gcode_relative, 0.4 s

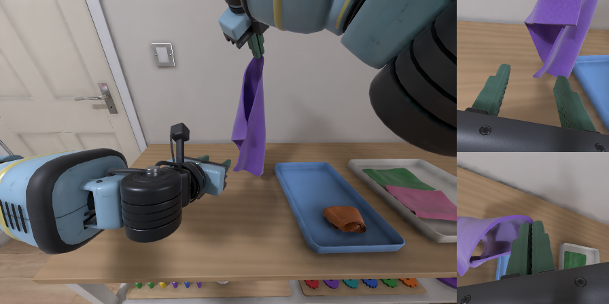R 708 -75 1199, 69 -36 -63, 24 -70 67, 2. L 563 31 958, 89 -31 -34, -33 -94 0, 50. Base. Head 0 32. Camera 246 0 1187, 85 0 -53, 0 -100 0

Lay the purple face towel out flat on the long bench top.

T1 G91 G1 X0.0 Y0.0 Z0.0 A0.0 B0.0 C0.0 S0.0
T2 G91 G1 X5.4 Y-23.3 Z13.9 A4.3 B-2.5 C5.9 S50.5
